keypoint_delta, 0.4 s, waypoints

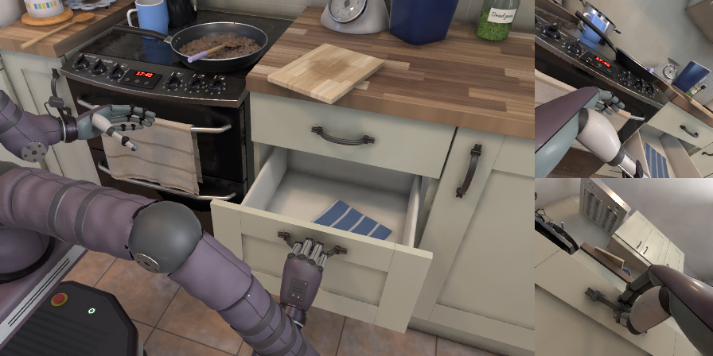R 82 715 622, 33 28 90, 9 -96 26, 0, tips 15 36 139, 21 42 141, 5 41 139, -12 48 136, -27 44 120. L -305 568 869, 94 33 -7, -8 1 -100, 114, tips 15 24 137, 21 -109 141, 4 -109 140, -13 -110 136, -28 -111 118. Camera 1391, 0 64 77, 100 0 0

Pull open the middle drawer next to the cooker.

R467488407496514495496514497t505531487i497483489m499494497r501496498l500500500 L500499501498504498500503498
